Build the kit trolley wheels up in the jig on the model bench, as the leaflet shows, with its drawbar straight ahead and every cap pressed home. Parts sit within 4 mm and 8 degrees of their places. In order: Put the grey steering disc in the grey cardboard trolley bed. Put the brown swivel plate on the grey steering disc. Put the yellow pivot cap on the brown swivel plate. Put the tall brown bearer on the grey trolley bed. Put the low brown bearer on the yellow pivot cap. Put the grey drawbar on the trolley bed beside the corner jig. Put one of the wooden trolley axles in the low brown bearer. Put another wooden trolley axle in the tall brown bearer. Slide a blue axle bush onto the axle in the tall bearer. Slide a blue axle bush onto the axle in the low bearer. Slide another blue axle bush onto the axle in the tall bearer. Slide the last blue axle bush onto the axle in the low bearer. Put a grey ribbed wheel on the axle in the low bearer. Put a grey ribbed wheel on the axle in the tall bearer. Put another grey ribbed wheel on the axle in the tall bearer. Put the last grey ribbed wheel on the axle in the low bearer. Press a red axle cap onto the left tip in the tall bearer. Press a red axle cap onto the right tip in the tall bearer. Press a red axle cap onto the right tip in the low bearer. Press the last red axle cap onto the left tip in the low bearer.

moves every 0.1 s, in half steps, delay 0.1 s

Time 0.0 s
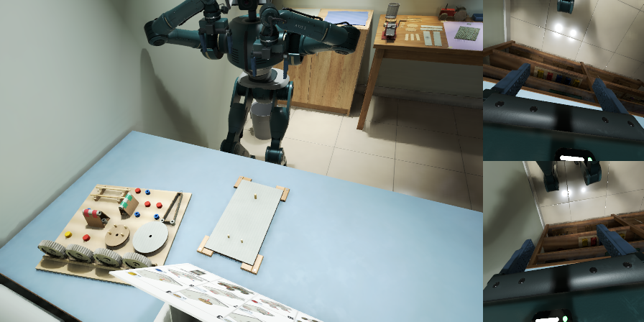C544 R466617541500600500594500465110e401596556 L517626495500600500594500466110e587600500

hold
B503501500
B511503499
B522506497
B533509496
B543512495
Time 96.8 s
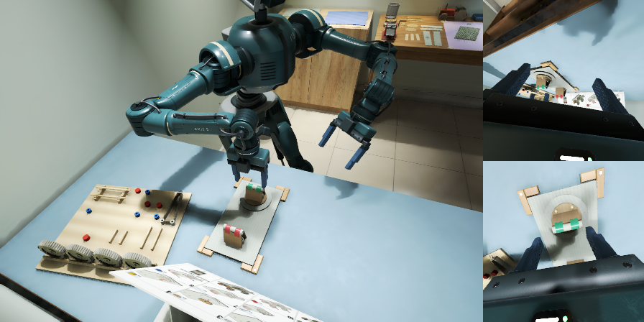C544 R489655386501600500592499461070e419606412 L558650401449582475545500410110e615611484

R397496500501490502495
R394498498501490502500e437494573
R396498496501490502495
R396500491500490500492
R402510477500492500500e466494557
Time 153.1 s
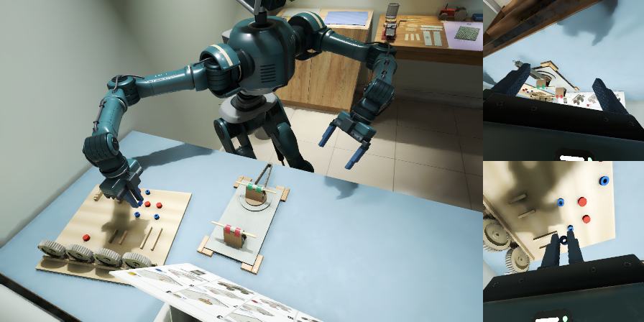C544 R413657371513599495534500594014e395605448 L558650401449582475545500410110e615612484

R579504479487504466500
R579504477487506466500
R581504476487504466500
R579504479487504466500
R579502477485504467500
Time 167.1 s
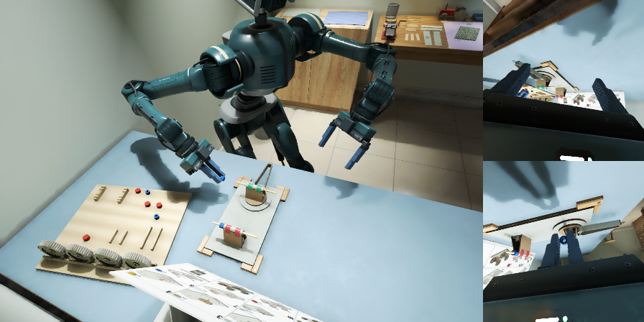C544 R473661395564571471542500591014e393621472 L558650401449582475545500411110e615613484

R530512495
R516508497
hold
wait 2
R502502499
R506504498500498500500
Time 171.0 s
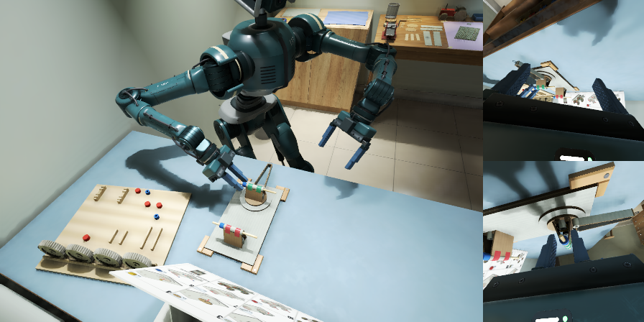C544 R487664390565570471541500591026e395619455 L558650401449582475545500410110e615613484

hold
R498496501 L505500503499504496500
R498494501 L512500505497508490493
R498490501 L519500507495512485500
R498488501 L521500508494516481491
R498486501e501508504 L526498508495520477500
R498486501500500500504 L528498510494522475495
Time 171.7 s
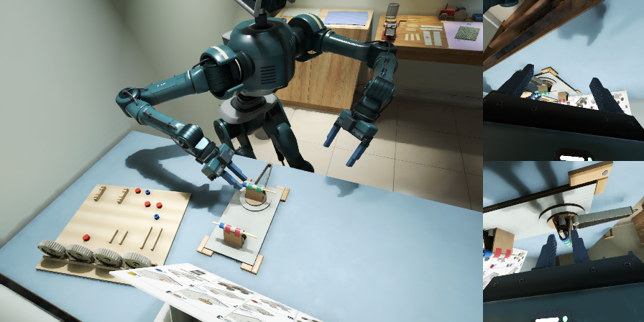C544 R487662390565570471541500591026e394620456 L562650403457587476535492407098e616610484

R496486501 L528498510494522475500
R496484501501500502497 L531500511491522473494
R499484503 L531498511491522473500
R498486501 L531498511492520475495
R498486501 L530496509494520475500
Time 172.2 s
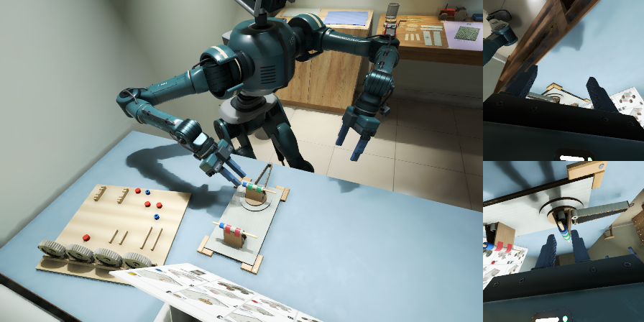C544 R486658390564571471541500591027e394620456 L570649406474594477512480403083e617605486

R497484499 L530498509494522475495
R499484498501500502500 L530496509491522473500
R499486498501500502503 L530496509491522473494
R501486497501500502500 L530496509494522475500e507476510
R501488496501500504500e503502489 L530498509494522475495
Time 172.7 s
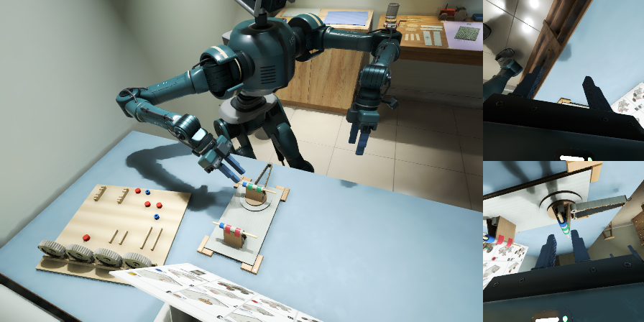C544 R486654390564572471541500591030e394619455 L578649408492596474487473405071e619600488

R500488494 L530498509492520475500
R502488493501500504503 L530498509492520475495
R503484495501500504500 L530492507491522473500
R501486496501500504500 L530494507493522473494
R500486494501500504500 L530496507494522475500
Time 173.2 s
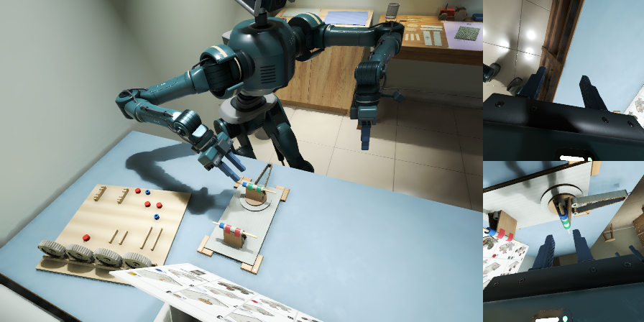C544 R486650389561574472541500591033e395619452 L586647411509594467462473412057e622597492

R502486493 L528494508494522475495
R503486495501500504500 L530494507492520475500
R503486495501500504503 L527494506491520473495
R503488495503500503500 L528494508492522475500
R502486493503500503503 L528496508494522475494e512484524
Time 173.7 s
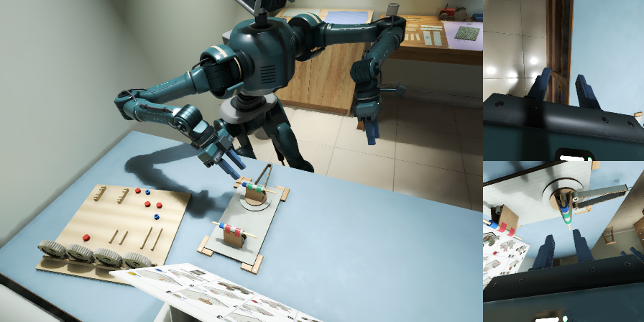C544 R487647387559576473541501591036e396617448 L593646412523588458440479423045e625594497

R502486493501500504500 L530494507494522475500
R503486495501500504500 L527492506491522473495
R503486495501500504500 L528494508491522473500
R503486495501500504500 L528494508492520475496
R501488496 L525494507495518478500
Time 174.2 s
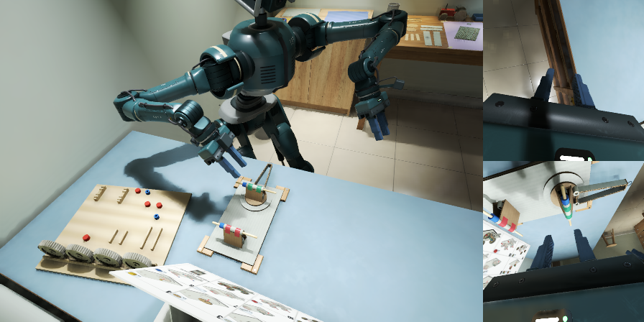C544 R487643386556579474541500591037e397616443 L601645415533578447422491438030e628591504

R501490496501500502505 L520496504494516481500
R501494496 L514498504496512487500
R501496496501500502500 L509498503497508490500
R499498498501500502497
L502500499499500498503
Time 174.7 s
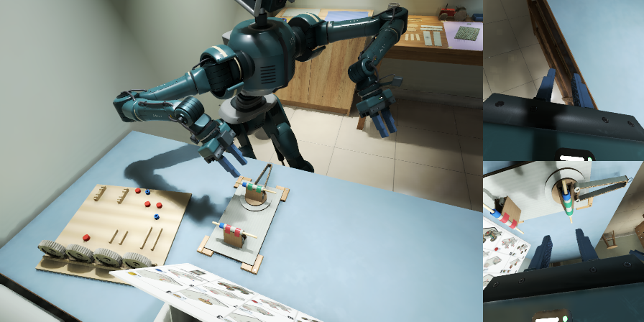C544 R487641385555580475541501591042e398615441 L605643416537571440415500448030e630591508

L500500500500500500500
hold
hold
L500500500500500500503
L500500500500500500503
L500500500500500500496
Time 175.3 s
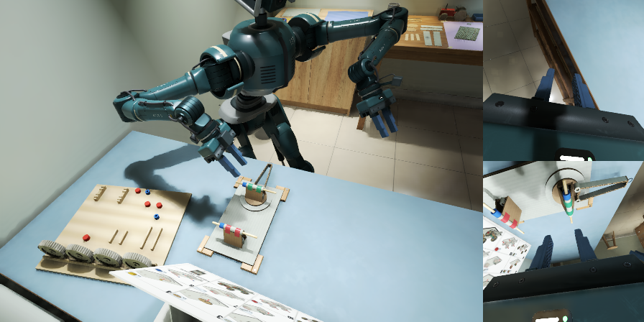C544 R487641385554580475541501591039e398615441 L605643416537571440415500448033e630591508

hold
hold
B500500497
B502502489
B504504477
B507507465
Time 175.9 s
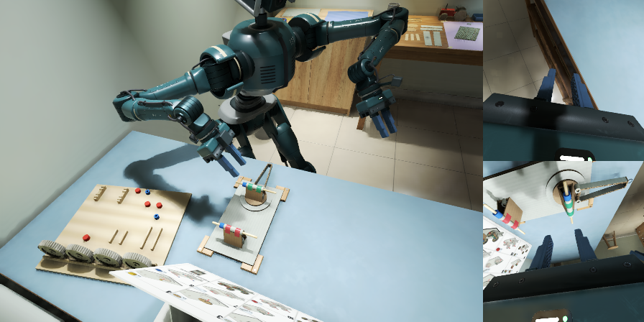C544 R485641385554580474543501590039e397615445 L604643414536571439414500450028e631591503

B509508454
B511510444
B512511436
B514513429
B515513424
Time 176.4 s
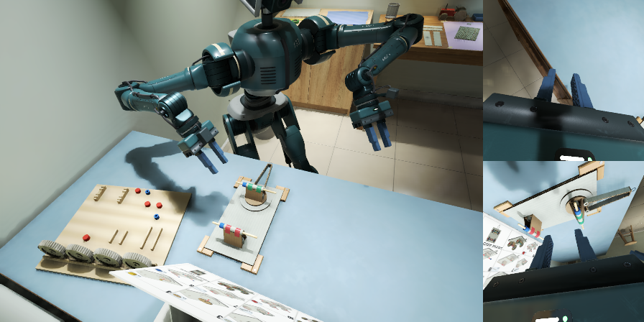C544 R468641390548580464560501580039e392615468 L590643395523571433406500467028e633591476

B516514421
B515514420
B515514421
B515513423
B514512428
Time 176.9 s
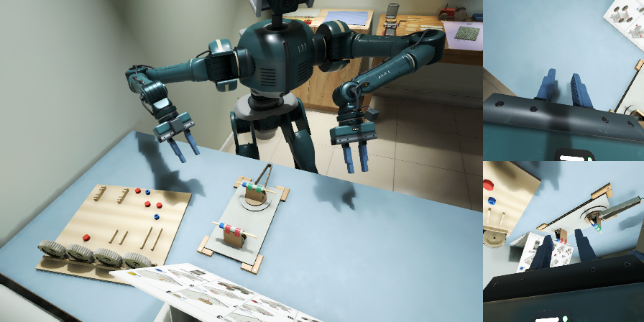C544 R444641404535580452580501560039e394615500 L562643374503571429400500496028e627591439

B513511434
B511510442
B509508453
B507507463
B505505475
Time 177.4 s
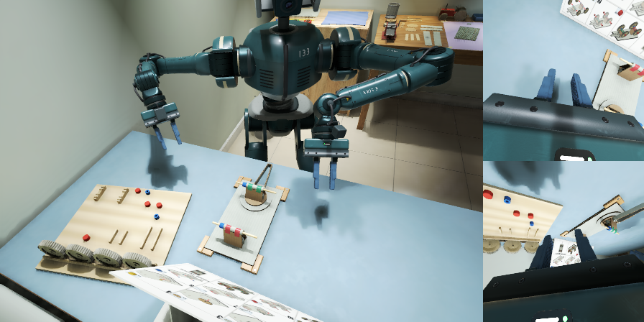C544 R430641418524580445591501541039e401615521 L539644364488571430401500517028e617591415

B502502487
B500500493
R500500500 B500500488
B500500475
B500500462
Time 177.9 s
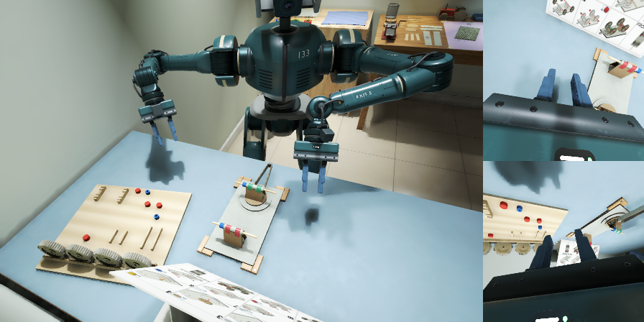C544 R426641423521580444593501536039e402615528 L532643363484571431403500523028e613591410

B500500450
B500500441
B500500433
B500500427
B500500423
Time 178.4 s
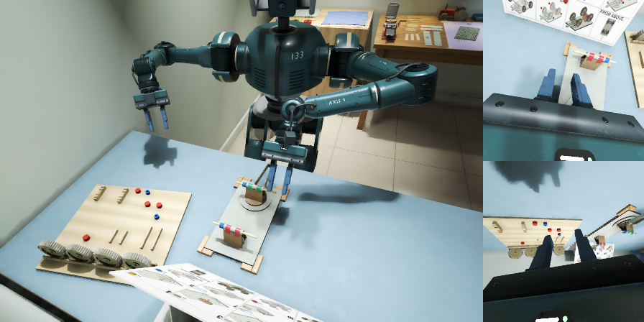C544 R412641447509580441599501516039e411615556 L503644366470571436409500542028e590591394

B500500421
B500500422
B500500424
B500500429
B500500436
